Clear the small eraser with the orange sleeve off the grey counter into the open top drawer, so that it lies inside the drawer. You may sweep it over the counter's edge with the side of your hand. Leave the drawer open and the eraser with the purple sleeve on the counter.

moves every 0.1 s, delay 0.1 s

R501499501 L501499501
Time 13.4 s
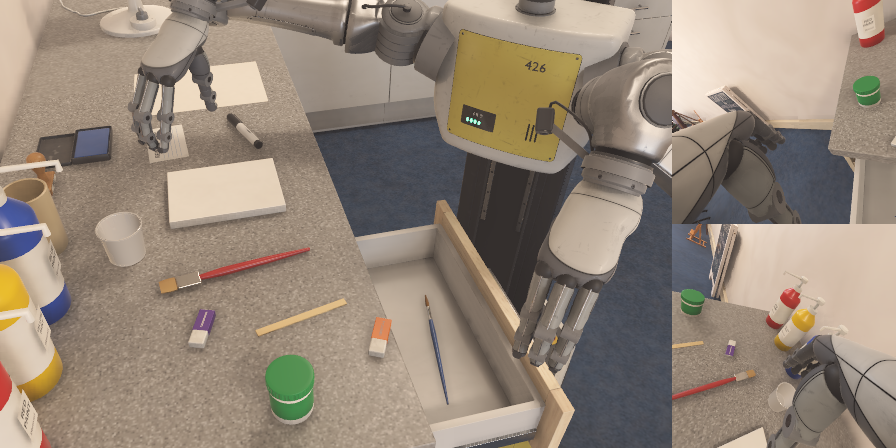C541 R445615441500600500448500415104t509490633i525612635m507613635r489613631e437603539 L557624359499600500552501586104t509510633i525388635m506387635r489387631e640628380

L496501504501503500500e499498500
L489504510502508499500e499491499
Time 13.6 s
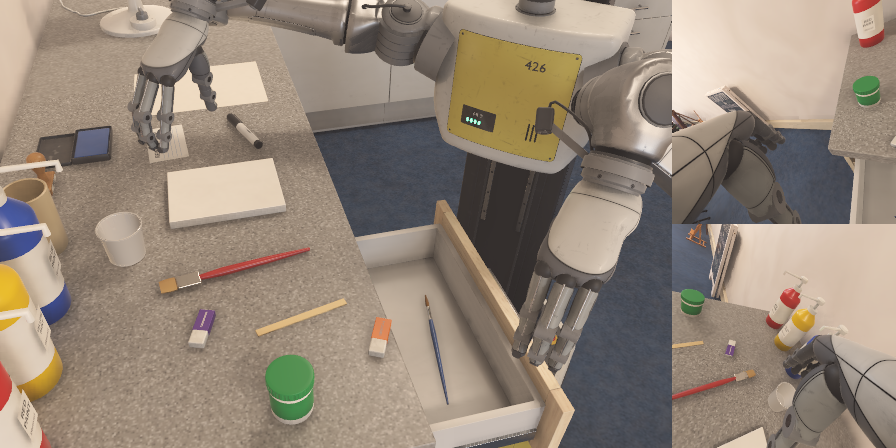C541 R445615441500600500448500415104t509490633i525612635m507613635r489613631e437603539 L557624359499600500552500586104t509510633i525388635m506387635r489387631e640628380

L480507516502512499500e499488499
L473510520503514499500e496485499
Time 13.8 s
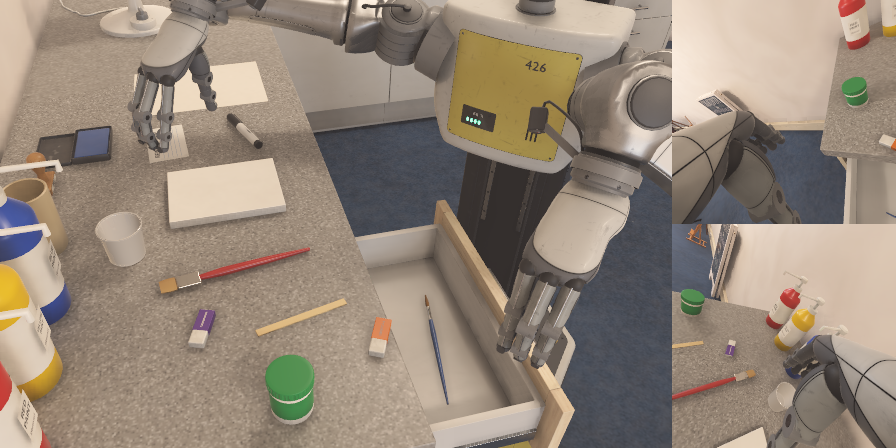C541 R445616442500600500448500415104t509490633i525612635m507613635r489613631e437603539 L553626362500600502558498581104t509510633i525388635m506387635r489387631e640627379

L469511522504516499500e491483498
L469513524504516499500e485494499
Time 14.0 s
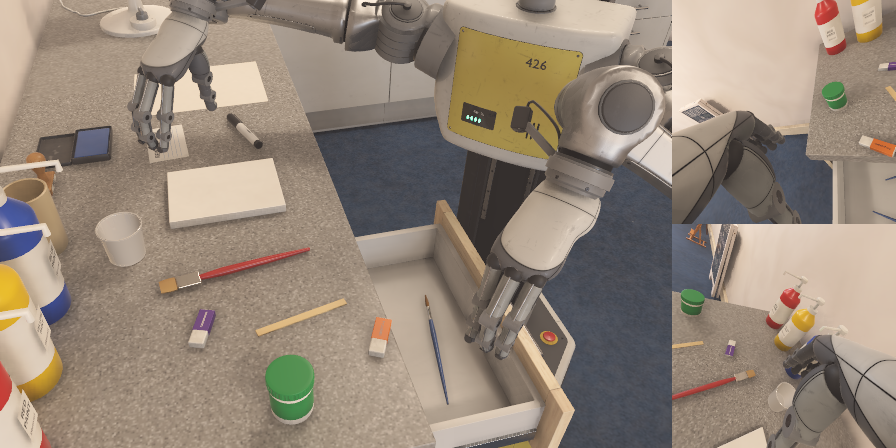C541 R445615442500600500448500415104t509490633i525612635m507613635r489613631e437602539 L546628366502600504567496574104t509510633i525388635m506387635r489387631e639623379

L469513524504516499500e477503499
Re500498498 L469513523504517499500
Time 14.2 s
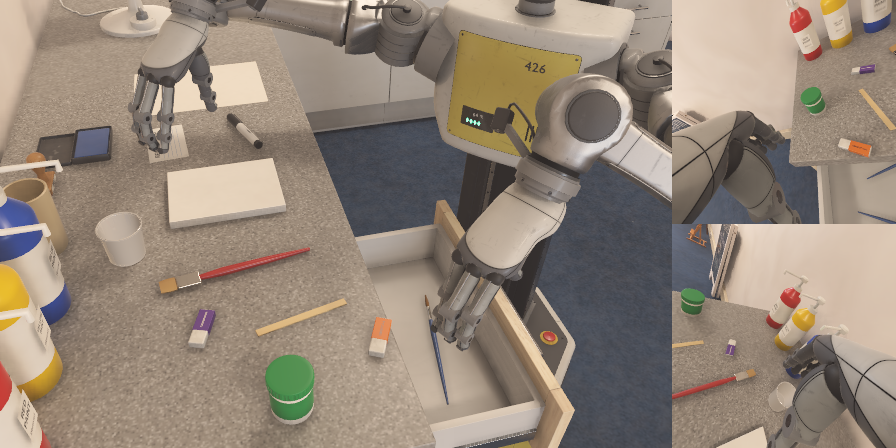C541 R445616442500600500448500415104t509490633i525612635m507613635r489613631e437603539 L541631370504600506573493568104t509510633i525388635m506387635r489387631e636621379

L469517523504517499500
L469515523504516499500
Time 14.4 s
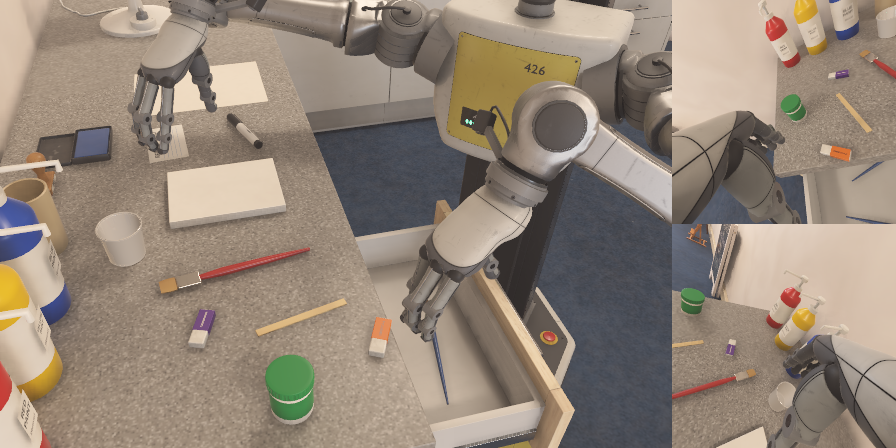C541 R444615441500600500448500415104t509490633i525612635m507613635r489613631e437603539 L532634376507599509583489555104t509510633i525388635m506387635r489387631e630622379

L471519523504516499500
L472519521504516499500
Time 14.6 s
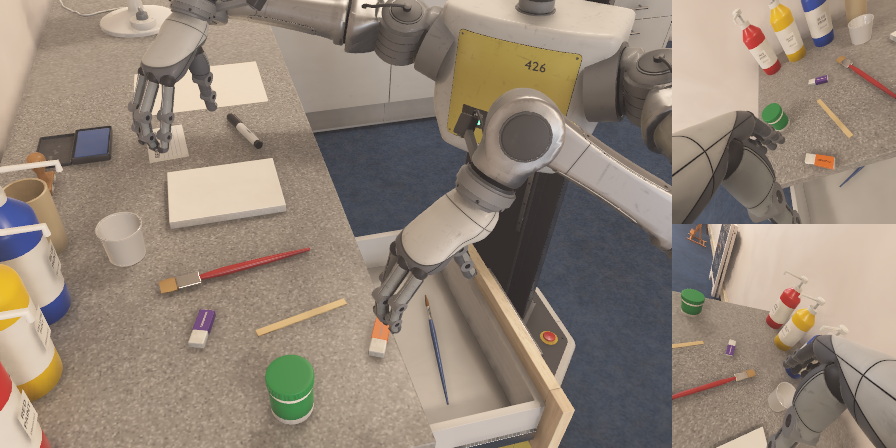C541 R445615442500600500448500415104t509490633i525612635m507613635r489613631e437602539 L526638381509599511588487545104t509510633i525388635m506387635r489387631e624623379

L477518517503514499500
L484514512502512500500
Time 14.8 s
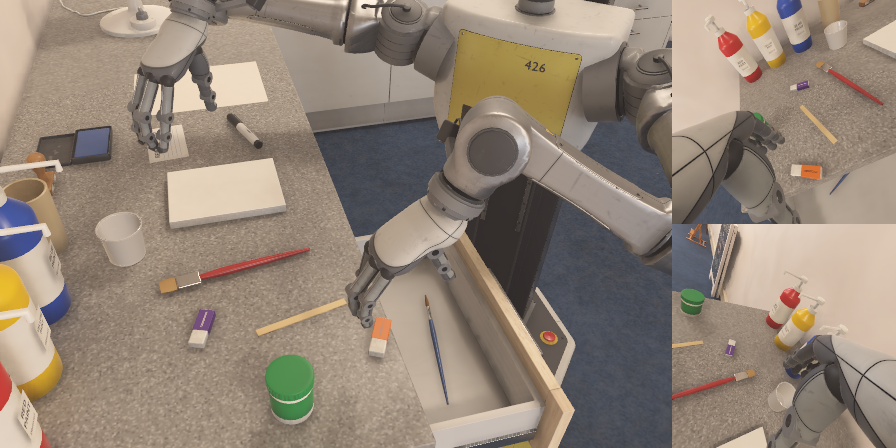C541 R444615442500600500448500415104t509490633i525612635m507613635r489613631e437602539 L521642384512599512592485536104t509510633i525388635m506387635r489387631e618625380

L492508508502508500500
hold
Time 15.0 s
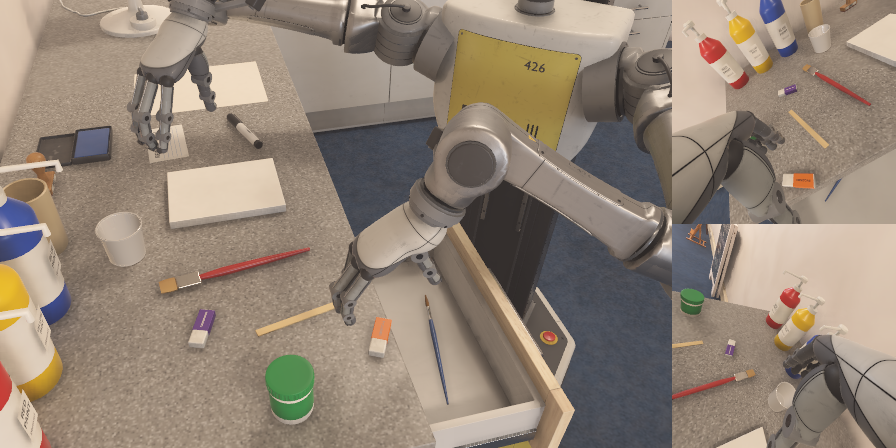C541 R444616442500600500448500415104t509490633i525612635m507613635r489613631e437602539 L516646387514598513595483525104t509510633i525388635m506387635r489387631e615627381

hold
hold
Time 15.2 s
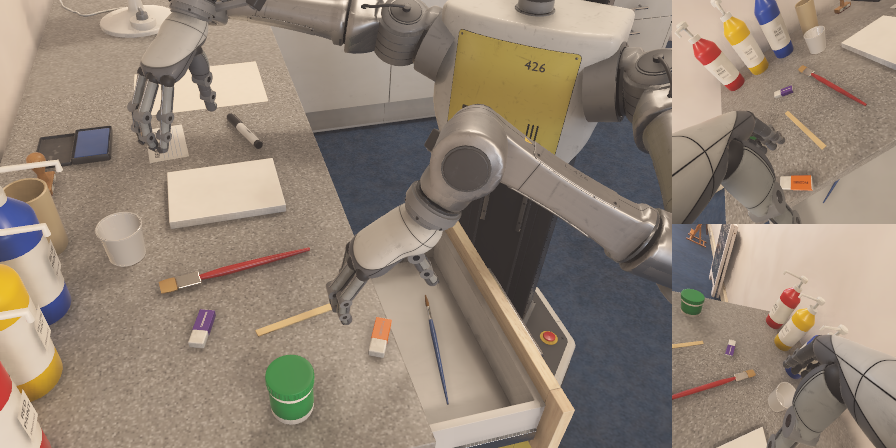C541 R445615442500600500448500415104t509490633i525612635m507613635r489613631e437602539 L516646388514598513596483524104t509510633i525388635m506387635r489387631e614628381

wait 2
L502499501
hold
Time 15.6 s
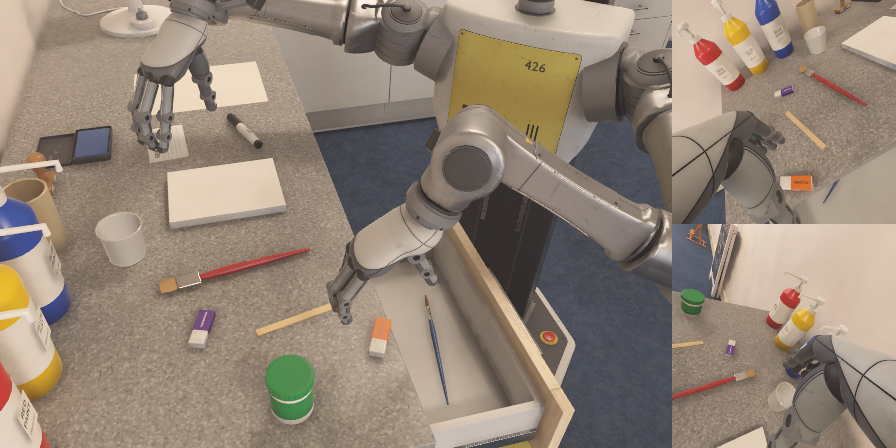C541 R444615442500600500448500415104t509490633i525612635m507613635r489613631e437602539 L516646388514598513596483524104t509510633i525388635m506387635r489387631e614628381

hold
L502500500
L502507499
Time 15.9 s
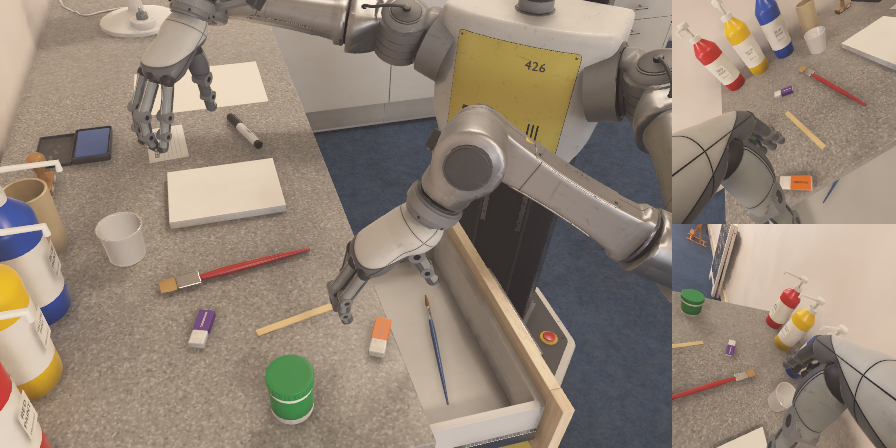C541 R445615442500600500448500415104t509490633i525612635m507613635r489613631e437602539 L516646388514598513596483524104t509510633i525388635m506387635r489387631e614628381

L502515498
L502522497
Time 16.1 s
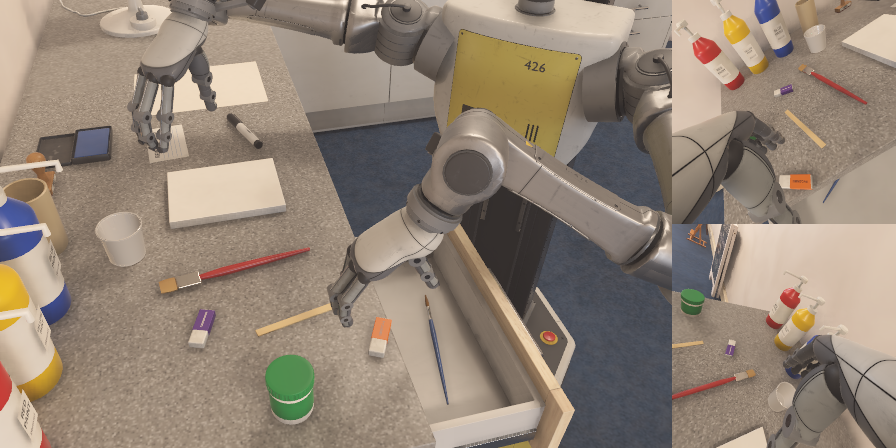C541 R445615442500600500448500415104t509490633i525612635m507613635r489613631e437602539 L516648388514598513596483524104t509510633i525388635m506387635r489387631e614628381

L502524497
L501522499
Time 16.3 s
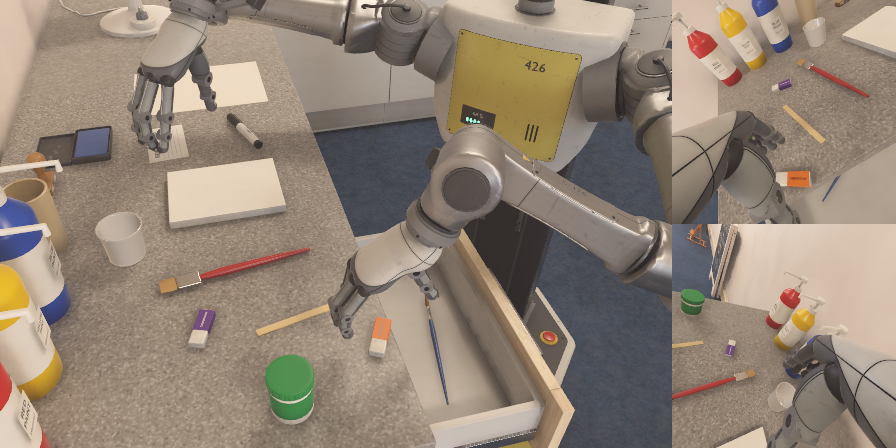C541 R445615442500600500448500415104t509490633i525612635m507613635r489613631e437602539 L516653387514598513596483524104t509510633i525388635m506387635r489387631e615631381

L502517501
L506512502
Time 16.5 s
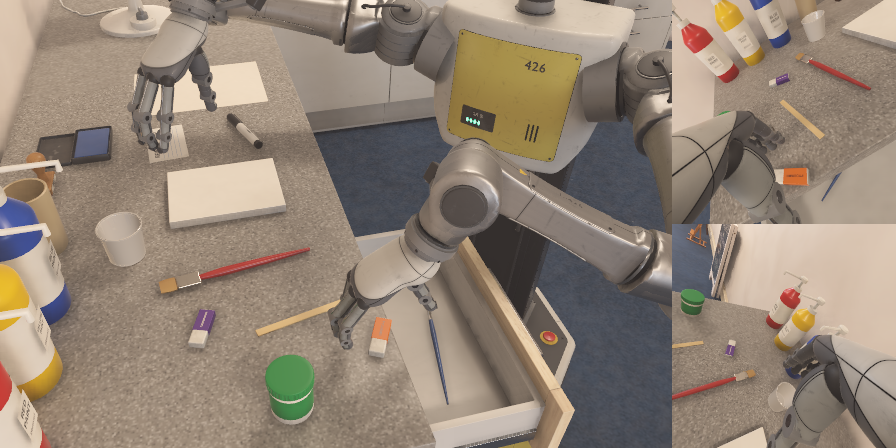C541 R445615441500600500448500415104t509490633i525612635m507613635r489613631e437602539 L516658387514598514596483524104t509510633i525388635m506387635r489387631e616635381

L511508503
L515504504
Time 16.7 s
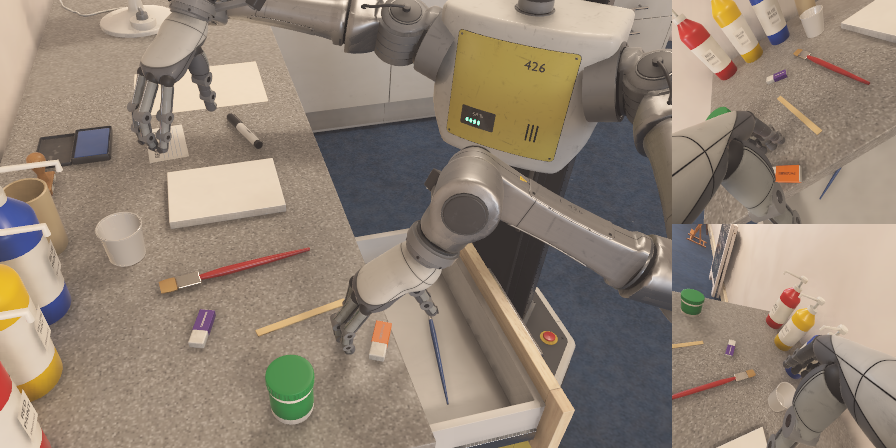C541 R444615442500600500448500415104t509490633i525612635m507613635r489613631e437602539 L517660387514598513596483524104t509510633i525388635m506387635r489387631e617637382

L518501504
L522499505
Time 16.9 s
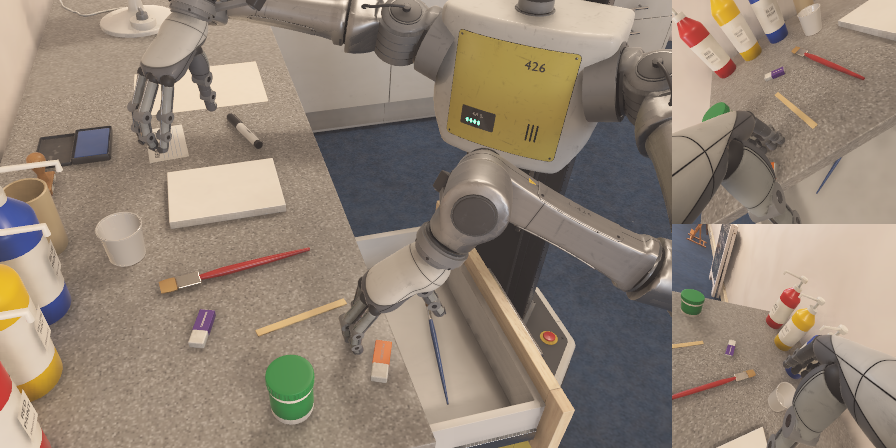C541 R445615442500600500448500415104t509490633i525612635m507613635r489613631e437602539 L521661388514598513596483524104t509510633i525388635m506387635r489387631e620638381

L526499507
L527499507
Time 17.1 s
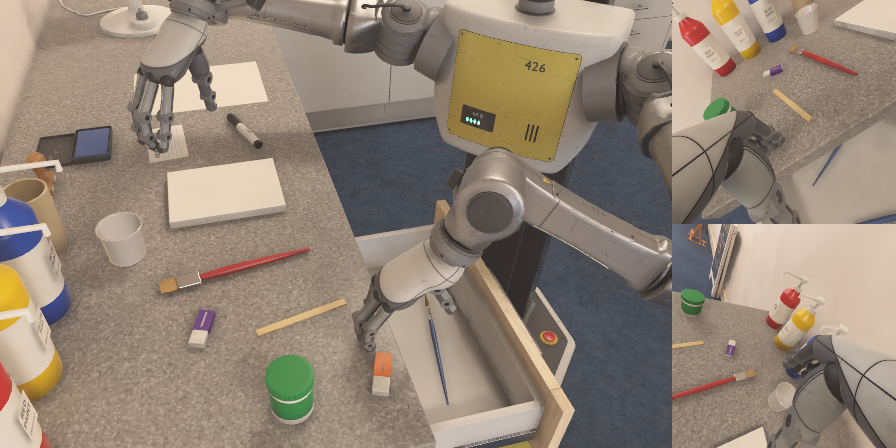C541 R445615442500600500448500415104t509490633i525612635m507613635r489613631e437602539 L525661389514598513596484524104t509510633i525388635m506387635r489387631e624638381

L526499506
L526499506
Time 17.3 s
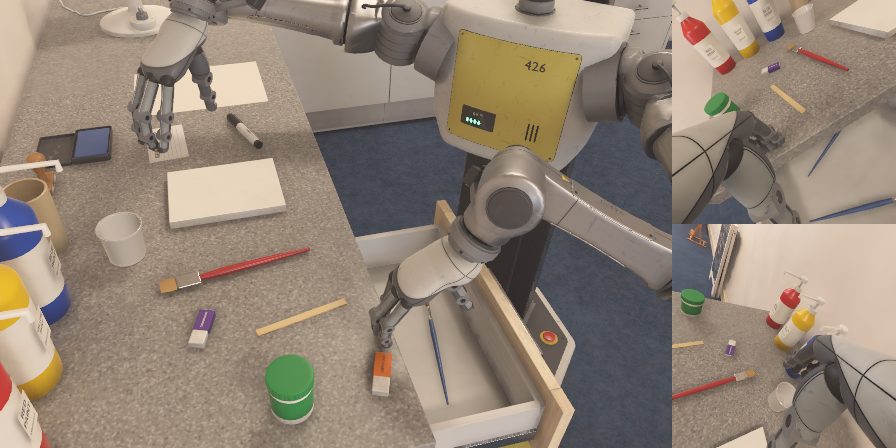C541 R445615442500600500448500415104t509490633i525612635m507613635r489613631e437602539 L530661390513598513596484524104t509510633i525388635m506387635r489387631e629639381

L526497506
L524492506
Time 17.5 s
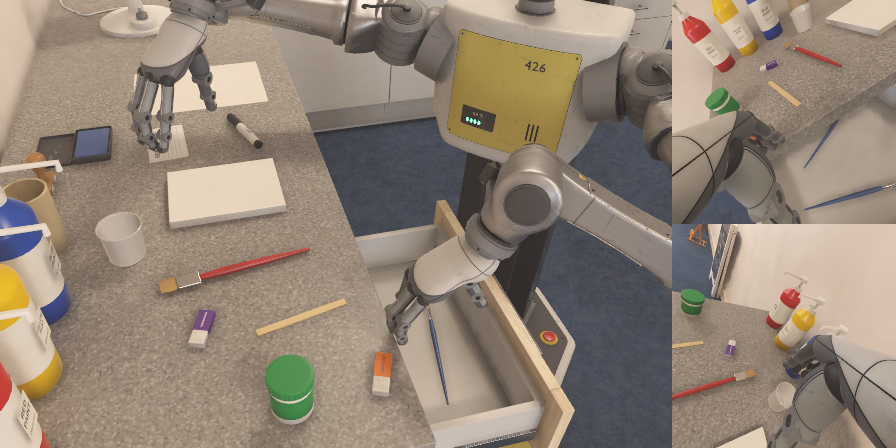C541 R445615442500600500448500415104t509490633i525612635m507613635r489613631e437602539 L536661392513598513596484524104t509510633i525388635m506387635r489387631e635639381

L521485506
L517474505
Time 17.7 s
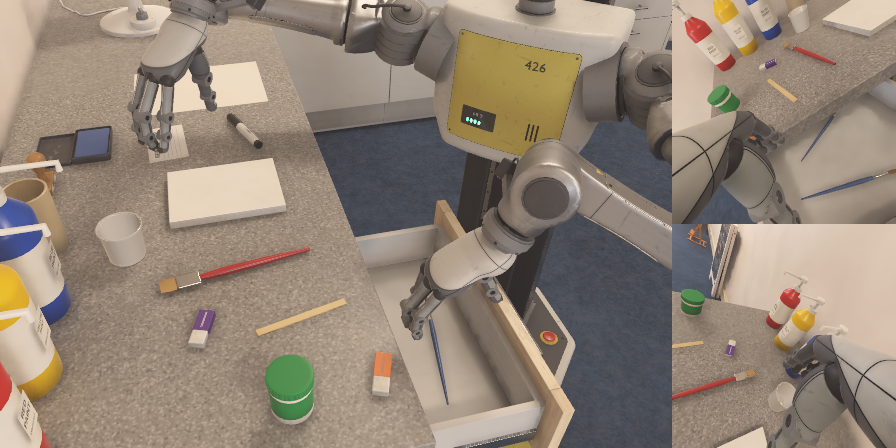C541 R445615442500600500448500415104t509490633i525612635m507613635r489613631e437602539 L541659393513598513596484524104t509510633i525388635m506387635r489387631e639639381

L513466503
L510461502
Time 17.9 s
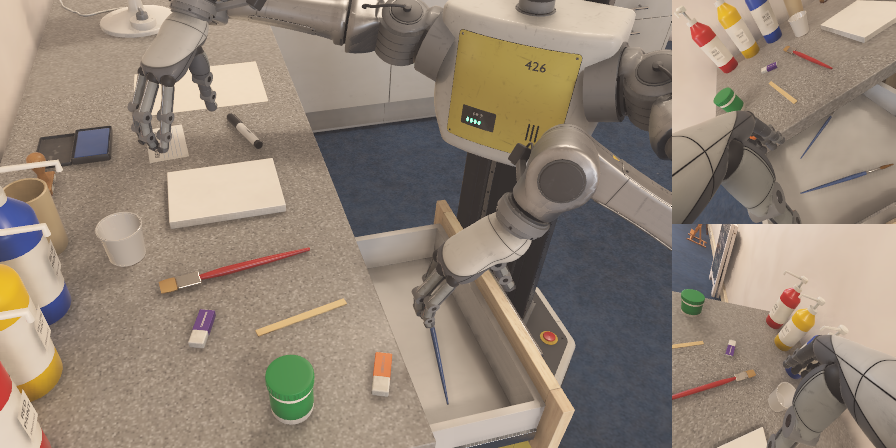C541 R445615441500600500448500415104t509490633i525612635m507613635r489613631e437602539 L544653394513598513596484524104t509510633i525388635m506387635r489387631e642636381

L509460501
L507467501
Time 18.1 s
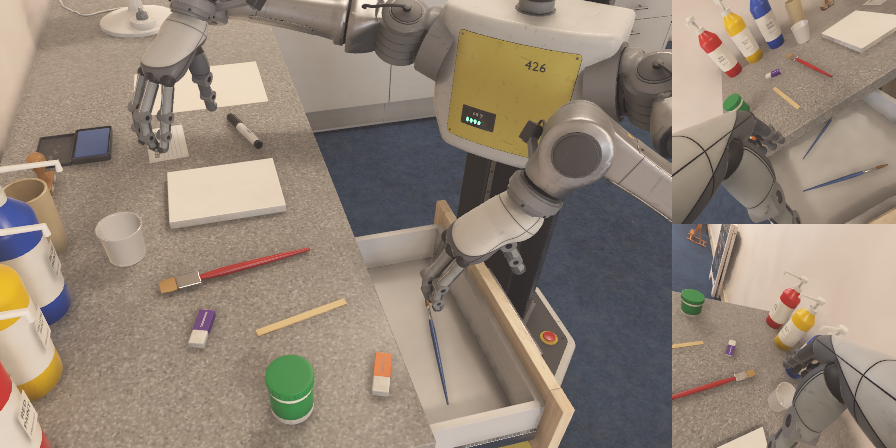C541 R445615441500600500448500415104t509490633i525612635m507613635r489613631e437602539 L546645394513598513596484524104t509510633i525388635m506387635r489387631e642630380

L504477501
L502488501
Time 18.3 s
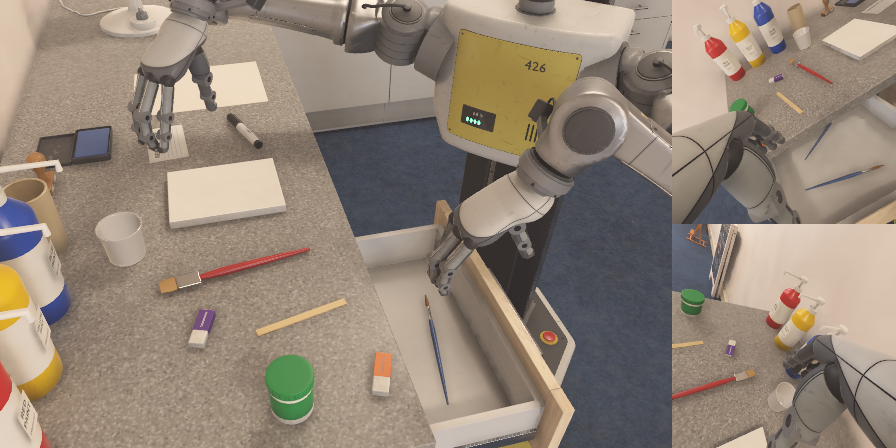C541 R445615442500600500448500415104t509490633i525612635m507613635r489613631e437602539 L547638395514598513596484524104t509510633i525388635m506387635r489387631e642625380

hold
hold
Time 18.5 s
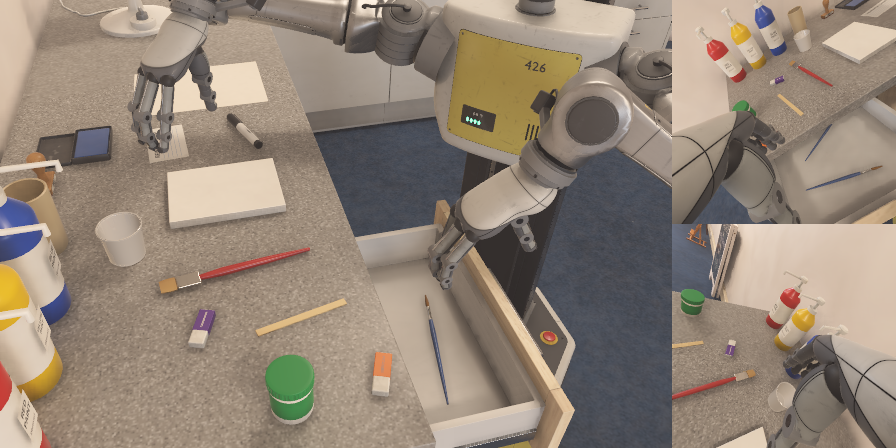C541 R445615442500600500448500415104t509490633i525612635m507613635r489613631e437602539 L548637395514598513596483524104t509510633i525388635m506387635r489387631e642624379

hold
L494501495
L486504489500499500500
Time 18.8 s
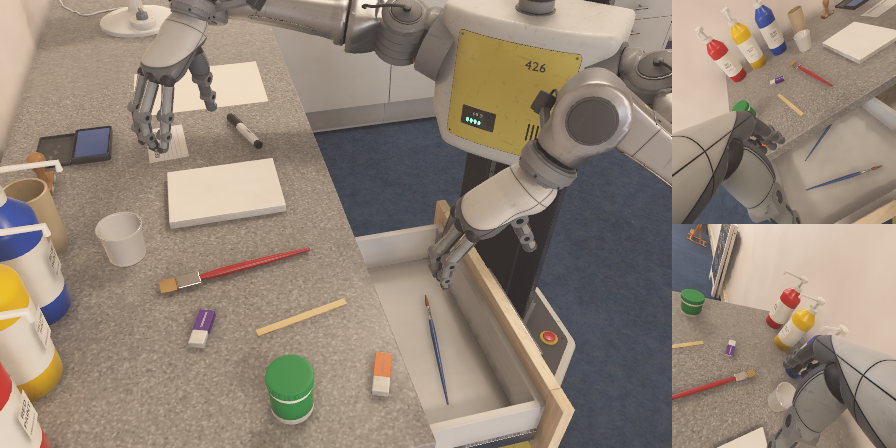C541 R445615441500600500448500415104t509490633i525612635m507613635r489613631e437602539 L548637395514598513596483524104t509510633i525388635m506387635r489387631e642623379

L479506484
L475508480499498501500
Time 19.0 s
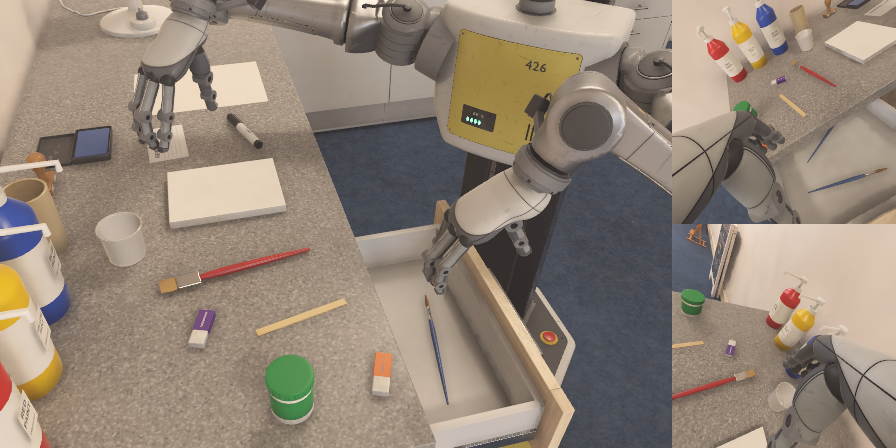C541 R445615442500600500448500415104t509490633i525612635m507613635r489613631e437602539 L544637392514598514595483525104t509510633i525388635m506387635r489387631e639624379

L472509477499498501500
L470509477
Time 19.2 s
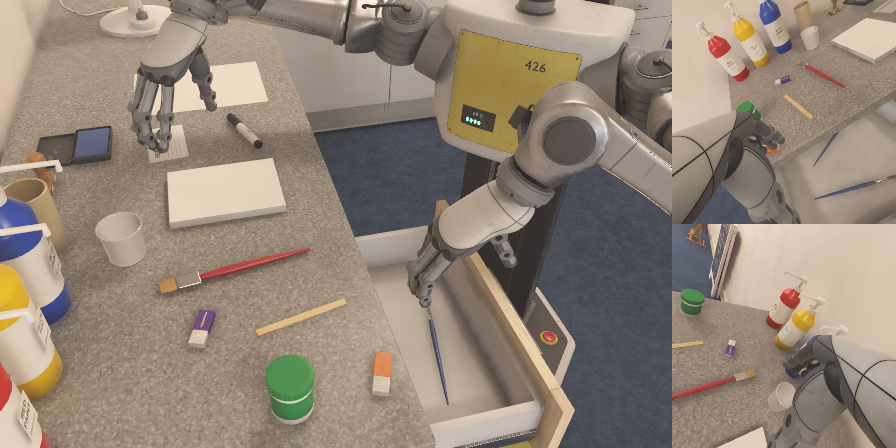C541 R444615441500600500448500415104t509490633i525612635m507613635r489613631e437602539 L539639388514598514595483526104t509510633i525388635m506387635r489387631e635625379

L469508476499498501500
L470509476
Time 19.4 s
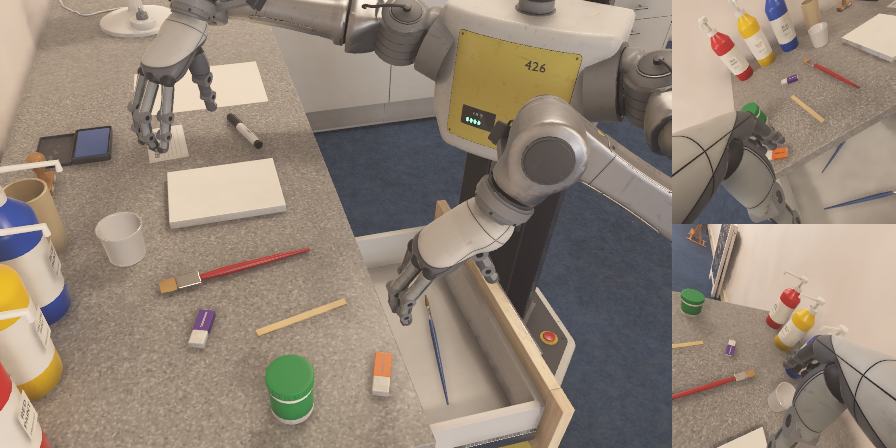C541 R445615441500600500448500415104t509490633i525612635m507613635r489613631e437602539 L532641382514598514595483527104t509510633i525388635m506387635r489387631e629626379

L472513477499498501500
L476518479499498501500
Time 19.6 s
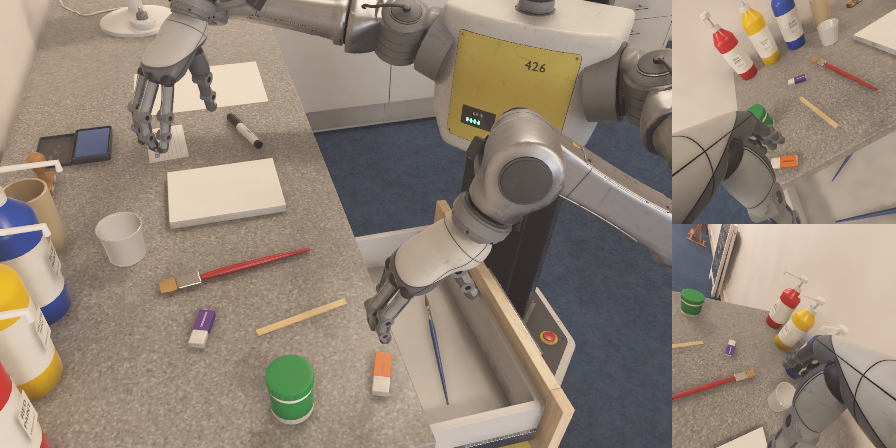C541 R445615442500600500448500415104t509490633i525612635m507613635r489613631e437602539 L525643377514598514594483528104t509510633i525388635m506387635r489387631e623626379

L485525486
L493527493499499501500
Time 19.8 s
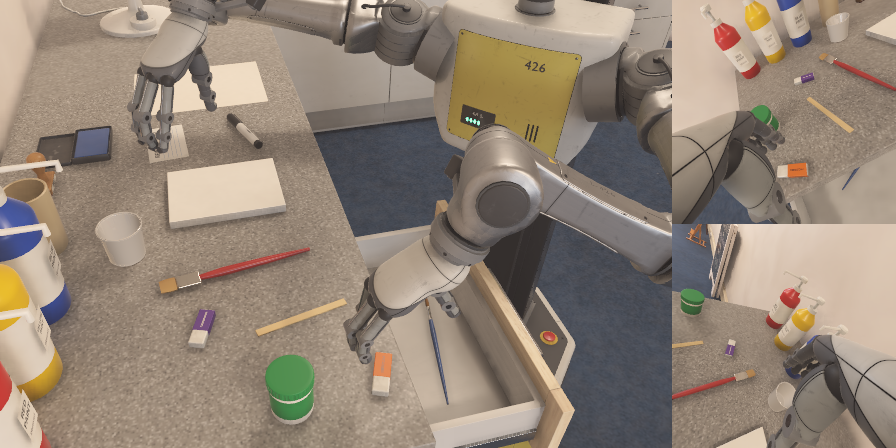C541 R444615442500600500448500415104t509490633i525612635m507613635r489613631e437602539 L520647372514598515594483529104t509510633i525388635m506387635r489387631e618627380

L498526498
L501521500
